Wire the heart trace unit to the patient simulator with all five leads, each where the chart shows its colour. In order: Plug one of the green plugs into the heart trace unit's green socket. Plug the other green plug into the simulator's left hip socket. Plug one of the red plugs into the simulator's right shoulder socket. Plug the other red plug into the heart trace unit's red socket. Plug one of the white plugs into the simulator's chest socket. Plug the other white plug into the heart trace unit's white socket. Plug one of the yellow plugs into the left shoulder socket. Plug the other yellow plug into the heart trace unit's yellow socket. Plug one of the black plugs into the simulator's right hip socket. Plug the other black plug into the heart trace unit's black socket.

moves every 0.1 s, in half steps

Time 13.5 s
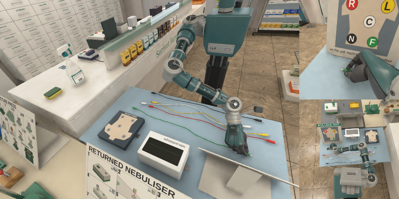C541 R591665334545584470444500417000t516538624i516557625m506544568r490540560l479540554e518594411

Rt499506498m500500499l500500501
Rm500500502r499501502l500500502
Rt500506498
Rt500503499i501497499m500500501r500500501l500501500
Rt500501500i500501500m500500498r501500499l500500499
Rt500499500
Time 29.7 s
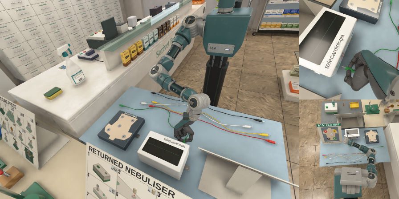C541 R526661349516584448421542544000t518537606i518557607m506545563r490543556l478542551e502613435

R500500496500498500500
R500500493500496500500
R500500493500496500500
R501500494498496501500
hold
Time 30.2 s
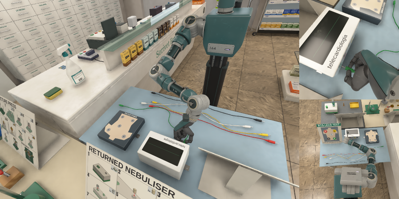C541 R525661347518584448419543541000t518537606i518557607m506545563r490543556l478542551e502613435

R502500499
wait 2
R503498501
hold
R502496499
R501498497
R500498496
hold
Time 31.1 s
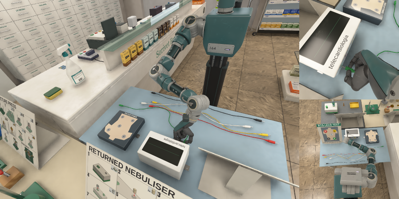C541 R525661346518584448419542541000t518537606i518557607m506545563r490543556l478542551e502613435

R501498497
R501498497
hold
R501498494500500500500
hold
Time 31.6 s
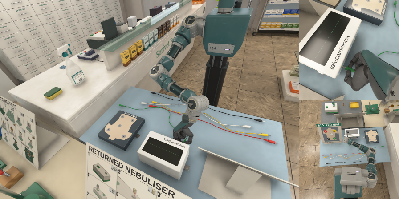C541 R525661346518584448419543541000t518537606i518557607m506545563r490543556l478542551e502612434

R502496496
R501496497
R501498494
R501498494
R501498494
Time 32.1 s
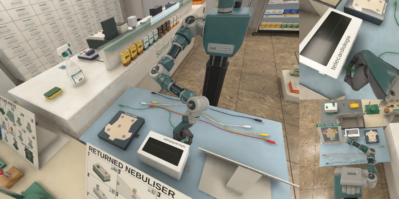C541 R524661345518584448419543541000t518537606i518558607m506545563r490543556l478542551e503612433

hold
R500498496
hold
R500498493
R500498493
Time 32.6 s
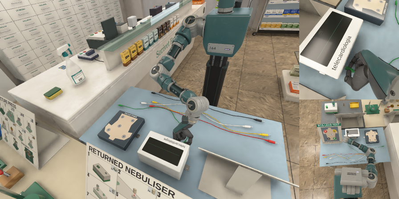C541 R524661344518584448419543541000t518537606i518558607m506545563r490543556l478542551e503612433

R500498493
R500498493
R499498491
hold
Rt502512495i504484488
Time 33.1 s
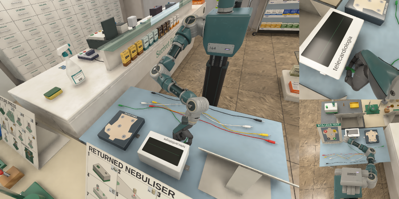C541 R524661344518584448419543541000t517537606i518558607m506545563r490543556l478542551e503612433

R500498493
hold
hold
R503498501
hold
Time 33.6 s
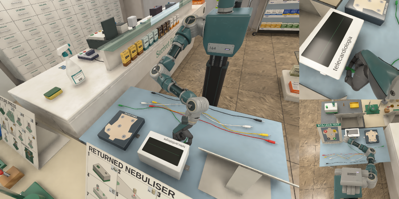C541 R524661344518583448419543541000t517537606i518557607m506545563r490543556l478542551e503612433

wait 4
R503498498t502515493i504482486
Rt503515492i505482485
R502498496
hold
R500498496
hold
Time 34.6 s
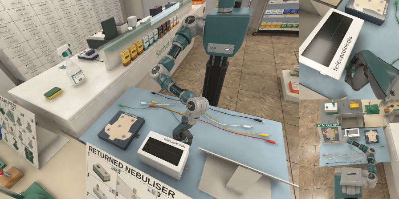C541 R524661344518584448419543541000t517537606i518557607m506545563r490543556l478542551e503612433

R498496494
hold
R498498494
R498498494
R498496494
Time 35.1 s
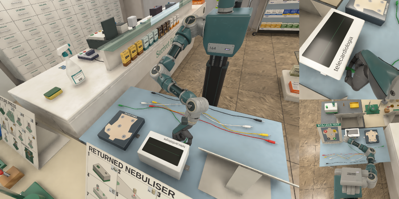C541 R523661343518584448419543541000t517537606i518557607m506545563r490543556l478542551e503612433

R500496493
R500498493
R500498493
hold
R500498493
R499498491
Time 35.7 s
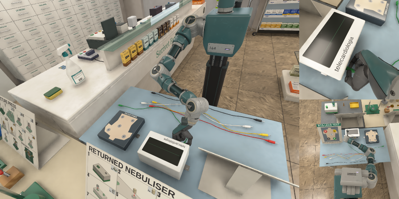C541 R523661343518584448419543541000t517537606i518557607m506545563r490543556l478542551e504612432

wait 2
R498498494
R500498496
R501498497
hold
R502498499
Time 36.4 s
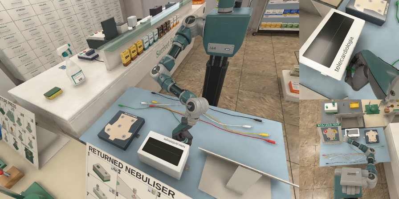C541 R523661343518584448419543541000t517537606i518557607m506545563r490543556l478542551e504612432

hold
R503498501
hold
hold
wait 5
R504498502
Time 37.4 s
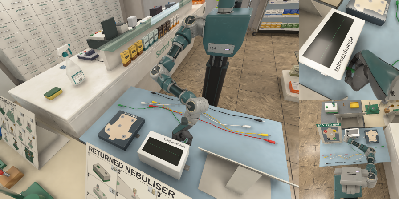C541 R523661343518584448419543541000t517537606i518557607m506545563r490543556l478542551e503612433

hold
R505498504
hold
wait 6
R503498501
hold
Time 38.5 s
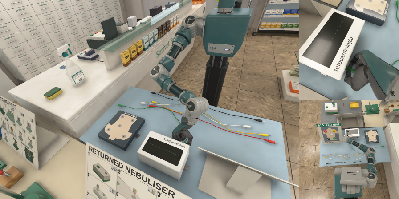C541 R523661343518584448419543541000t518537606i519557607m506545563r490543556l478542551e503612433

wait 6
Rt502511495i503486490
Rt501503499i501496498
Rt500499500i500501500
Rt500498500
Rt500498500i500502499
Rt500497500i500502499
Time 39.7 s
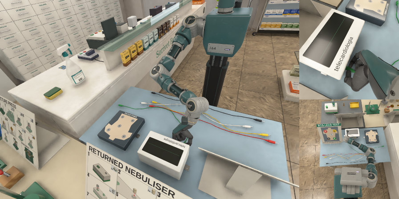C541 R523661343518584448419543541002t518535606i518559607m506545563r490543556l478542551e503612433

Rt500493500i499507500m500499502r500499502l500499501
Rt499491500i498509500m500499506r500498503l500499503
Ri499507501m500498507r500497504l501498506
Rm500500506r500499506
Rm500500505r500500504
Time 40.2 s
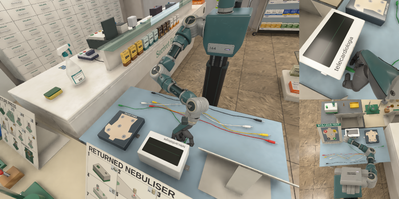C541 R524661343518584448419543541015t517526606i517569608m506543570r490540561l479539556e503612433

Rm500501504r500500502l500500502
R501498502r500500502l500500502
R500494504r500500502
R501490509r500500502l500500502
R501484513r500500502
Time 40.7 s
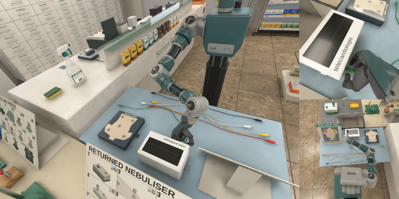C541 R523660344518584448419543541016t517525606i517569608m506544574r490541565l478539559e503612433

R502482518
R501480521
R500480519
R500484514
R501488509
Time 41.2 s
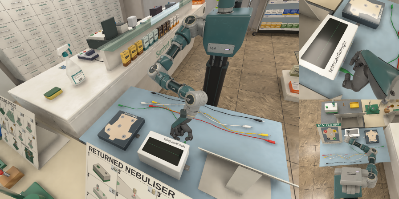C541 R523655348518583448419543541016t517525606i517569608m506544574r490541566l478539560e500612436

hold
hold
hold
R503492512504496502500
R502484525509490506500
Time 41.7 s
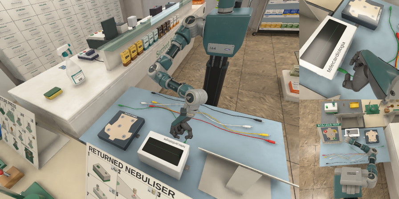C541 R523654350518585450418541540016t517525606i517569608m506544574r490541566l478539560e499611436

R501474542514482510500
R498470553518476513500
R492472555521474515500e470472512
R486478549521474515500
R482484542523474514500
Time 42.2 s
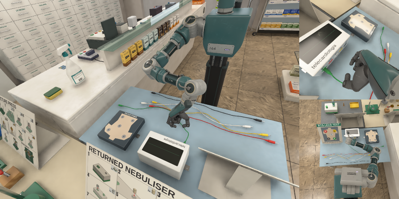C541 R520648363516593468407526527016t517525606i517569608m506544574r490541566l478539560e493606440

R480488539523474514500
R477492538521474515500
R477492538521474515500e473462513
R477494538521474515500e470450509
R477492538521474515500e472446508
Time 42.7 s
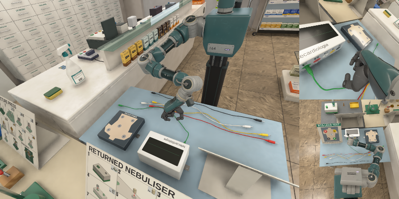C541 R514647373509599489401510508016t517525606i517569608m506544574r490541566l478539560e487597443

R479494537521474515500
R479492537521474515500
R480492536521474515500
R480490539521474515500
R480490539520474513500
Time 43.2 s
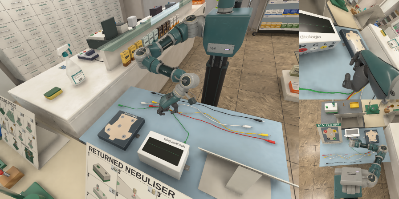C541 R508645384497600508401498486016t517525606i517569608m506544574r490541566l478539560e482590446

R478492540520474513500e482472521
R478492540521474515500
R479494542521474515500
R479494542521474515500
R478494543521474515500
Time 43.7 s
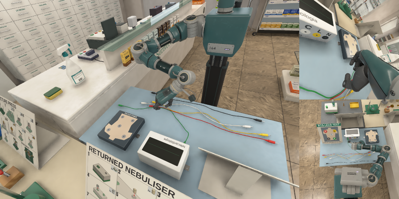C541 R501643395481595524408491462016t517525606i517569608m506544574r490541566l478539560e478585452

R478496540521474515500
R480500539521474515500
R478506540521474515500
R478514543521474515500
R478522543521474515500e490488528
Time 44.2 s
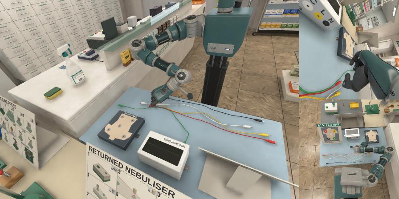C541 R494644406462586535421489440016t517525606i517569608m506544574r490541566l478539560e475581458

R478528543520474513500
R477532541520474513500
R476534544521474515500
R475534542520474516500
R476534544520474516500
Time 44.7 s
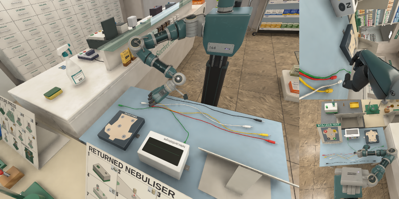C541 R486652416444573538438493422016t517525606i517569608m506544574r490541566l478539560e473580465

R474534545521474515500
R475534542520474513500e494496528
R479526535516480511500
R487518525512486507500e496504524
R494508513505492504500
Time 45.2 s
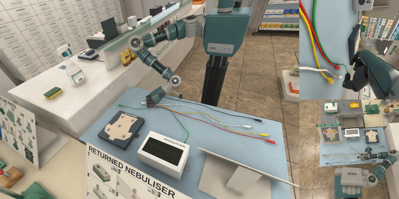C541 R480659425431562537453500412016t517525606i517569608m506544574r490541566l478539560e472581471

hold
hold
hold
hold
R494500502
R482500505e497500528
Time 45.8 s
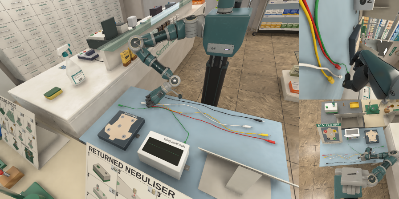C541 R479659425430562536454500411016t517525606i517569608m506544574r490541566l478539560e472581473

R465500508500498500500e496500550
R454500510500496500500e497500566
R445498511501496502500
R445498511501496502500
R445498511500496500500
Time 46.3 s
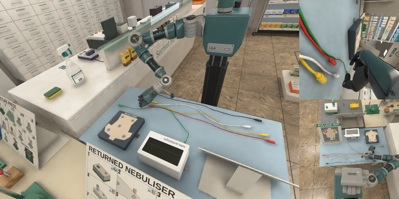C541 R466659428429561535456501410016t517525606i517569608m506544574r490541566l478539560e472580486

R445498511500496500500
R445498511498496501500
R444498510498496501500
R444498510500496500500
R443498508500496500500
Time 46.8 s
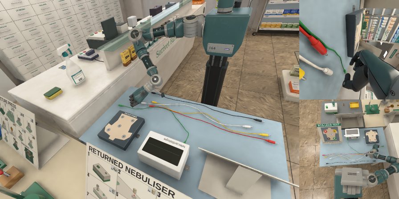C541 R452659430428561533459501409016t517525606i517569608m506544574r490541566l478539560e472576496

R443498508498496501500
R446500508498496501500
R448500507500496500500
R448500507500496500500
R449504509
